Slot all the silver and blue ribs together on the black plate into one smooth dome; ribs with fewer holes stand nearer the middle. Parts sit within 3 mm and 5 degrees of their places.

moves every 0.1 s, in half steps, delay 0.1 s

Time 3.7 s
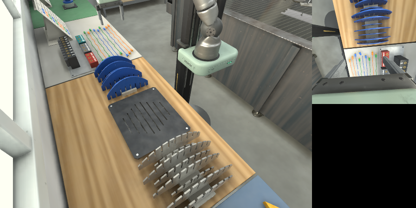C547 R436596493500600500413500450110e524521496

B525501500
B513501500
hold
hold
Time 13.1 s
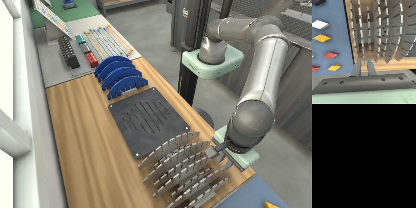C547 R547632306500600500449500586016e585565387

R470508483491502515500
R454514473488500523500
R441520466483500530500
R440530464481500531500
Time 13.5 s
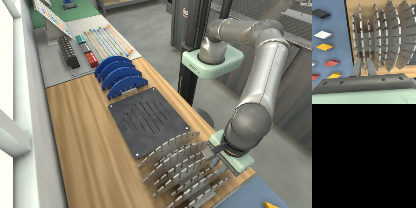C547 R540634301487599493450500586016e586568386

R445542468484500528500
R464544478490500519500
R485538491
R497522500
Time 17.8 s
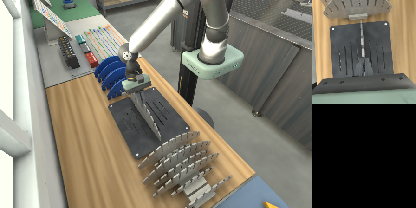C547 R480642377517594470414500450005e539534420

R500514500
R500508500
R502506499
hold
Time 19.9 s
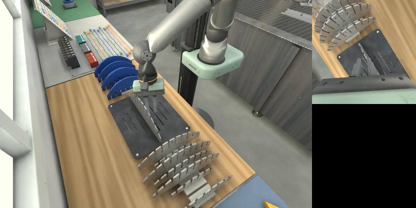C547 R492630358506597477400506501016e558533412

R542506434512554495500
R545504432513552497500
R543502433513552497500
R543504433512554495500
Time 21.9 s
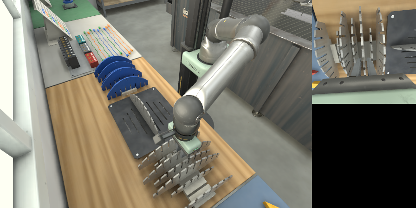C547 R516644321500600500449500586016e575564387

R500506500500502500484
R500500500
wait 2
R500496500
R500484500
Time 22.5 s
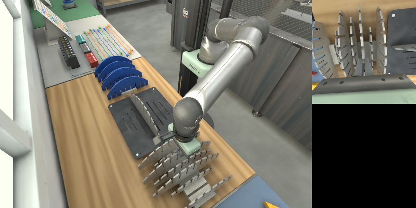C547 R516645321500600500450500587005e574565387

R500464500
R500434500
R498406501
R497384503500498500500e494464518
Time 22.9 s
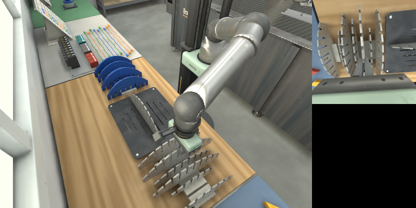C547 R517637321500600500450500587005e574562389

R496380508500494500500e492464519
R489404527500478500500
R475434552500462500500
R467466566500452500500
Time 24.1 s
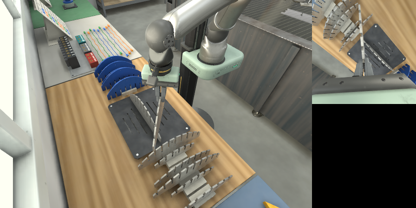C547 R498609357500600500401500512005e569532411

R463498577500444500500
R463506575500446500500
R466518569500450500500
R474552553500462500500e479500507
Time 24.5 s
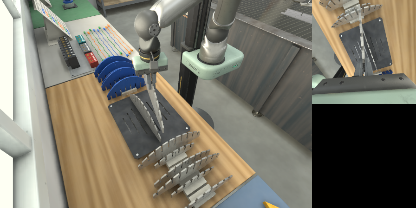C547 R490610374500600500405500469005e563525421

R484586534500474500500
R494606515
R497608505501498502500
R500584500
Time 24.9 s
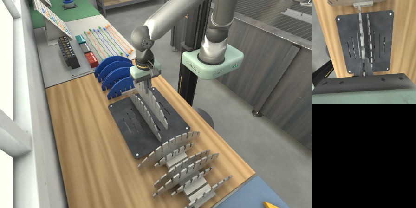C547 R486627382500600500414500450005e557528419

R502552499
R501522502
hold
hold
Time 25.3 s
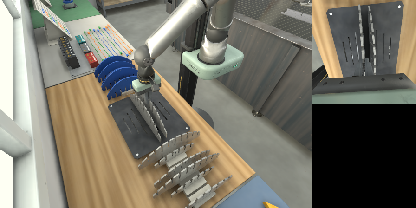C547 R485641382500600500414500450005e554533414

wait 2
R500504500
R500512500
R500516500
R500516500
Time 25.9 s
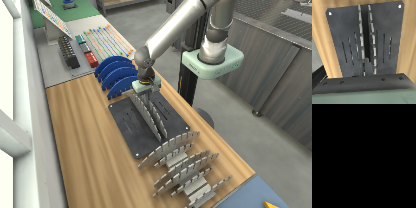C547 R485643382500600500414500450005e554533414

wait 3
R500500500
R500502500
hold
R498502501
hold
hold
R500498500
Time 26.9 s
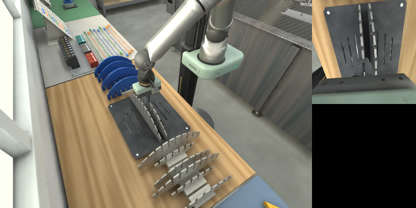C547 R485645382500600500414500450005e553534413

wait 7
R500500500500500500511
hold
hold
hold
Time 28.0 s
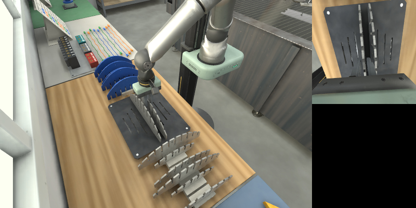C547 R485645382500600500414500450016e553534413

R500496500
R500484503
R500466500
R507444489500506500500
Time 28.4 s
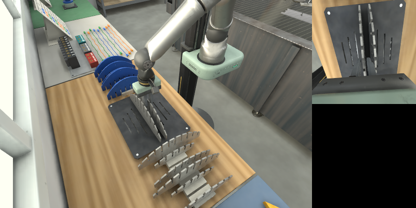C547 R485643382500600500414500450016e553533414

R514432473500516500500
R526452450500530500500
R537478425502544499500
R543498413502552499500e536532455
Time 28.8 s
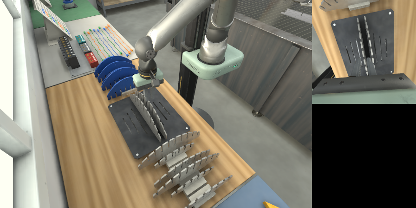C547 R489631376500600500408499461016e559530415

R546506411500554500500e537538451
R546506411500554500500e534538454
R544506412500554500500e530540457
R544508412499554498500e528544459
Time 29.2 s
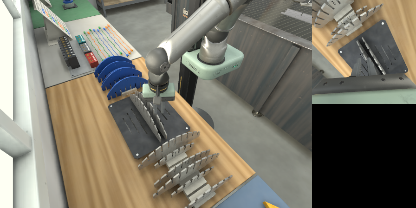C547 R499631357500600500400500502016e567538405

R544508412499554498500
R546506411500554500500
R546506411500556500500
R546506411500556500500
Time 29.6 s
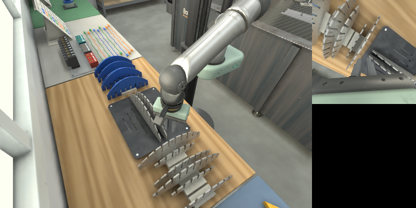C547 R509632337500600501409500542016e572549396

R544508412500554500500
R542508416497550500500
R537506425497546500500
R528504446500536500500
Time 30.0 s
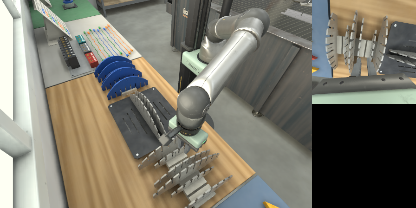C547 R519634317500600500434500575016e573561389

R518502465500522500500
R507500484499510498500
hold
hold
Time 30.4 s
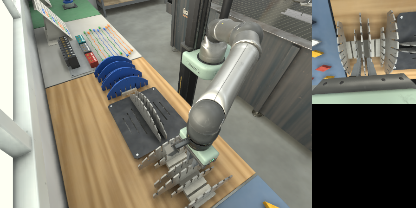C547 R524634309500600501450500586016e570569386

hold
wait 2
R500498500
R499498498
hold
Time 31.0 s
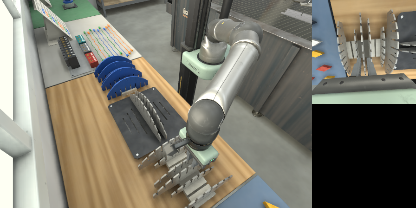C547 R524634309500600500449500586016e570568386

hold
hold
R500510500
R500524500e509514495
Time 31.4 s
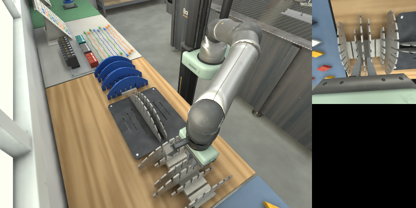C547 R524634309500600500449500586016e570569386

R502542499
R502554499
R500546500
R500532500
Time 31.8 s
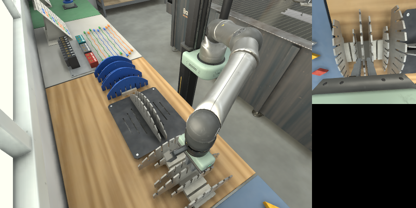C547 R524644309500600500449500586016e571572384

R502516499
R500506500498500501484
hold
hold
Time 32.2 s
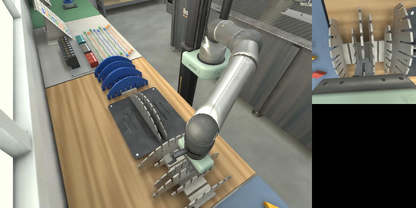C547 R524647309500600500449500586005e572574384

hold
R499496498
R499484498
R500466500
R501434502
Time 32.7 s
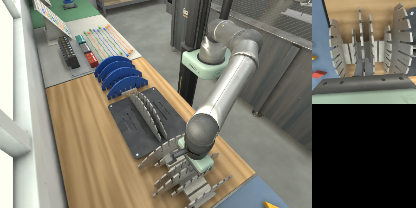C547 R524646308500600500449500586005e572574384

R498406501
R495386504500498500500
R492384512500492500500
R474410534500476500500e492456522
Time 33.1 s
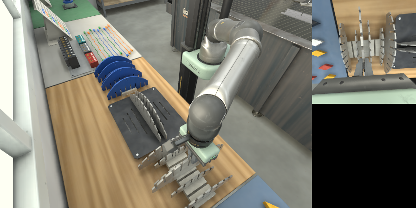C547 R523627309500600500449500586005e570566387

R456442560500460500500
R445470574500452500500
R440488581500448500500
R437496583501444502500
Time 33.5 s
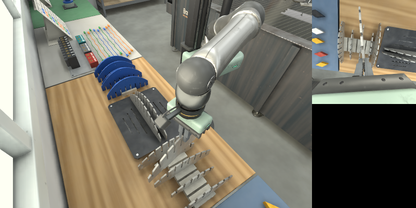C547 R515613320500600499427501569005e569554393

R437496583501444502500
R439494584500444500500e483462530
R437494583500444500500e479466531
R437494583501444502500
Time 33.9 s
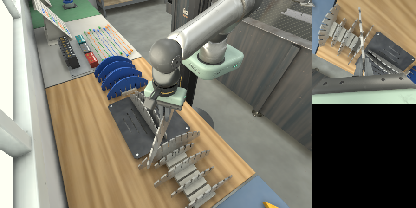C547 R500612339500600499405500532005e566544400

R438496582501446502500
R438496582500446500500
R438496582500444500500
R440502581500446500500
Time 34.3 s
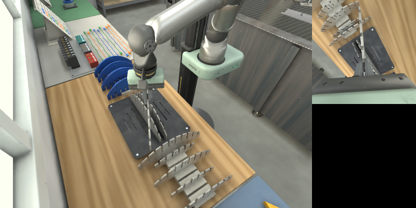C547 R486612357500600500401500489005e559537409

R445516574500450500500
R458550556500462500500e471504506
R474586534501478502500
R490608513501490502500
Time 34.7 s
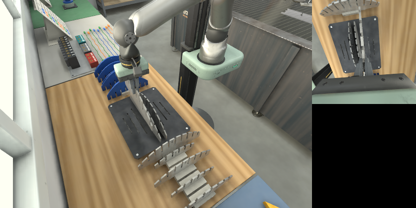C547 R474617373501600499412500453005e550534414

R498610504
R500584500
R502552499
R502522499
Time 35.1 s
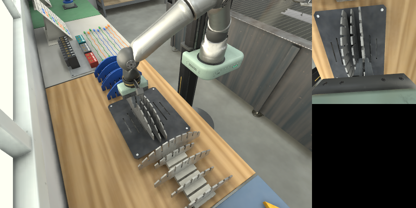C547 R472640375500600500414500449005e546541409

hold
hold
hold
R500502503
R500506503
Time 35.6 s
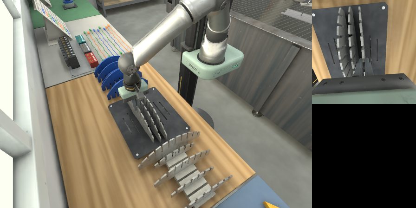C547 R472643375500600500414500449005e545542408

R501508502
R500508500
R500510500
R500512500
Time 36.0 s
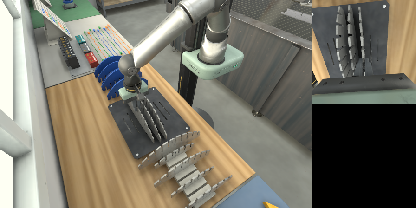C547 R472645375500600500414500449005e545543408

R500508500
hold
hold
R500498500
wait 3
R500500500500500500511
hold
hold
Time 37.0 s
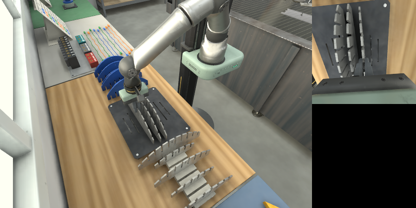C547 R472647375500600500414500450005e544544407

hold
hold
hold
R500494500
R501478502
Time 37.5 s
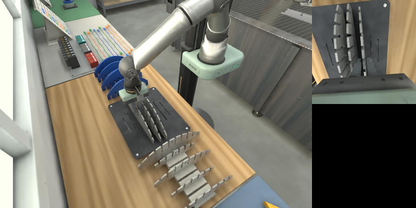C547 R472647375500600500414500450016e544544407

R504460499500502500500
R508442491500510500500
R516440482500520500500
R527458467500534500500
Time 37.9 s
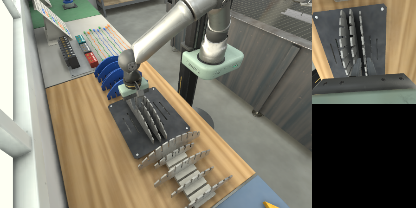C547 R473638374500600500412500453016e547540410

R537480457500546500500
R543496452502552499500
R543502452500554500500e537518469
R542506450500554500500e537520469
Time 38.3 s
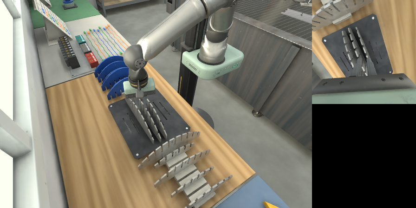C547 R481632366500600500401500484016e554540407

R543504449499552498500e535520474
R545504450499554498500
R545504450500554500500
R542504450500554500500
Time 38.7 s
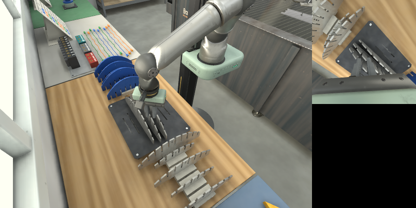C547 R491633354500600500403500525016e563544401

R542502450500554500500
R543502452500554500500
R543502452500552500500
R542502453500552500500
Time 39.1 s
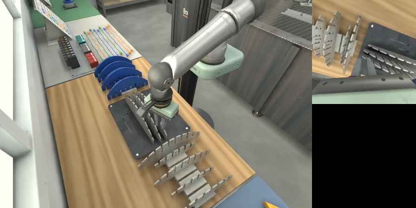C547 R501634343500600500422500563016e570549396

R535502458499544498500
R526502471499532498500
R514500483500520500500e511516488
hold
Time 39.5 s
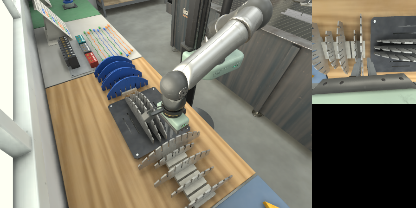C547 R508634335500600500447500585016e574553393

hold
hold
hold
R500512500
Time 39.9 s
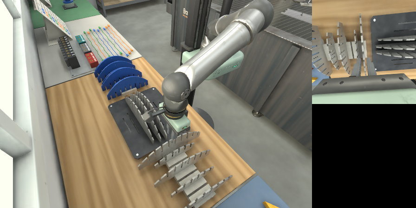C547 R509634334500600500450500586016e575555392

R500526500
R502544499
R502554499
R499546498
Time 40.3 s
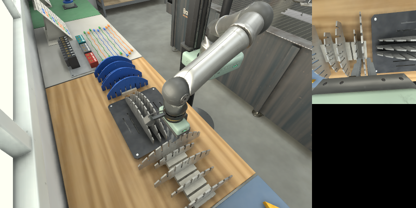C547 R509640334500600500450500586016e575557391

R498530501
R500514500
R500506500500500500484
hold
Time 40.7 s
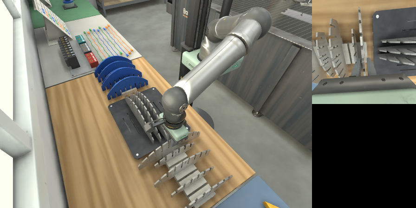C547 R509647334500600500450500586016e575560389

R500500500
hold
R500498500
R500486500
R500466500
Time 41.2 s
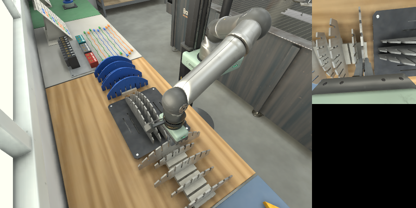C547 R509647333500600500450500586005e574560389

R500434500
R498408501e504468517
R498388504500496500500e502462522
R498386510500490500500
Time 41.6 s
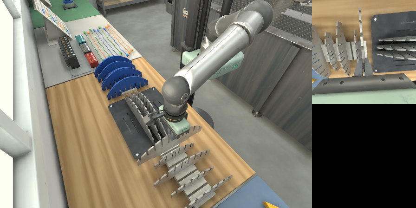C547 R509634334500600500450500586005e575555392

R490410529500476500500
R484442550500460500500
R481468559500450500500
R481484562500446500500
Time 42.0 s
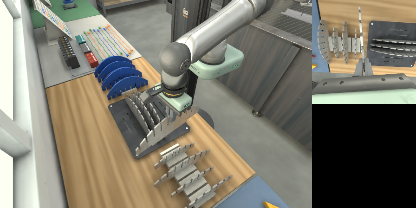C547 R507614340500600500434500575005e574544400

R481494565500446500500
R479496566500446500500e492466535
R479494566500446500500
R480494563500446500500
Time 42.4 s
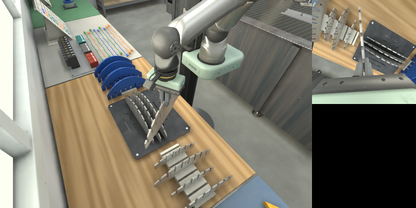C547 R502613354500600499409500541005e573534408

R481494565500446500500
R479496566500444500500
R480496563500444500500
R480496563501446502500
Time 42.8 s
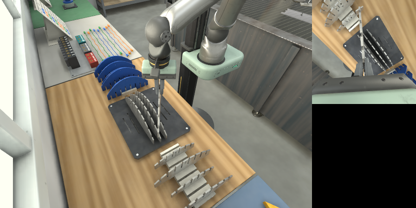C547 R498612369500600499400500499005e569527418

R481506562501448502500
R483522558500452500500
R484554544500464500500e483500501
R492584528500476500500
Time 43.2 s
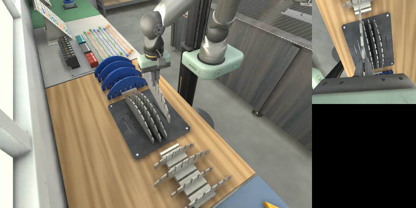C547 R493614382500600500409500460005e565522426

R496604511
R498604504500498500500
R501580502
R501550502
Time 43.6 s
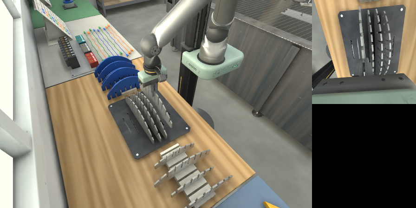C547 R492636386500600500414500450005e559527419

R500522500
hold
hold
hold
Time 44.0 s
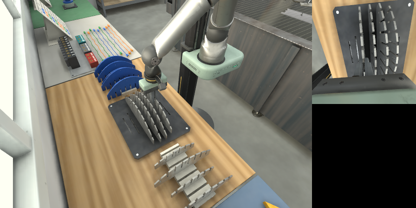C547 R492643386500600500414500450005e557530417

R500504500
R500512500
R500516500
R500516500
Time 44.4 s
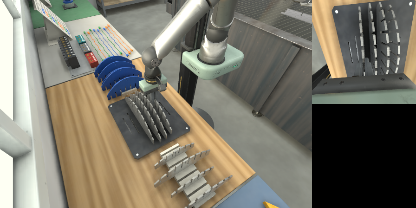C547 R492645386500600500413500450005e557530416

hold
R501502502
hold
hold
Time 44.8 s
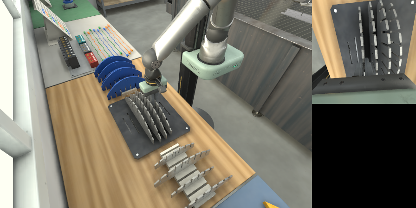C547 R492647386500600500413499450005e556531415

R500498500500500500500
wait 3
R500500500500500500511
hold
hold
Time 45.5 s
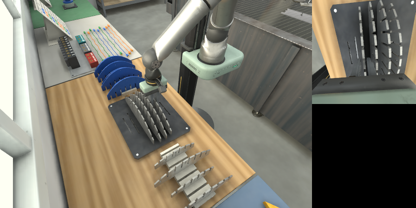C547 R492647386499600500414499450016e556531415

R500486500
R500468500502500499500
R506446492502504499500
R513432479500510500500
